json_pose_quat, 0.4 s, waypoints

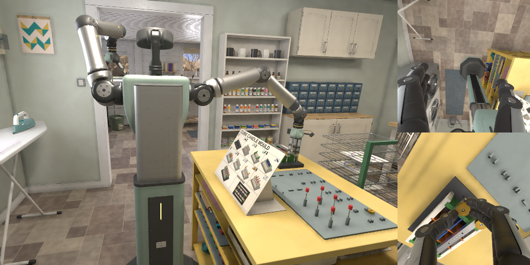R 85 -862 950, 1 0 -100, -75 66 -1, 20, tips 0 -19 144, 23 13 145, 0 18 146, -23 90 139. L 508 225 1362, 0 0 -100, 0 -100 0, 126, tips 0 76 145, 23 -74 147, 0 -74 147, -23 -74 147. Base. Camera -1130 69 1432, 93 -24 -26, -24 -97 3
{"right": {"position": [0.085, -0.862, 0.950], "rotation": [0.002, -0.410, 0.912, -0.002], "gripper": 0.020, "thumb": [0.000, -0.019, 0.144], "index": [0.023, 0.013, 0.145], "middle": [0.000, 0.018, 0.146], "ring": [-0.023, 0.090, 0.139]}, "left": {"position": [0.508, 0.225, 1.362], "rotation": [0.001, -1.000, 0.000, 0.000], "gripper": 0.126, "thumb": [0.000, 0.076, 0.145], "index": [0.023, -0.074, 0.147], "middle": [0.000, -0.074, 0.147], "ring": [-0.023, -0.074, 0.147]}, "base": [0.000, 0.000, 0.000]}

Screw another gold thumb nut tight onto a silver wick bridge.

{"right": {"position": [0.088, -0.869, 0.950], "rotation": [0.001, 0.031, 1.000, 0.001], "gripper": 0.004, "thumb": [0.000, -0.010, 0.141], "index": [0.023, 0.009, 0.144], "middle": [0.000, 0.009, 0.144], "ring": [-0.023, 0.083, 0.143]}}
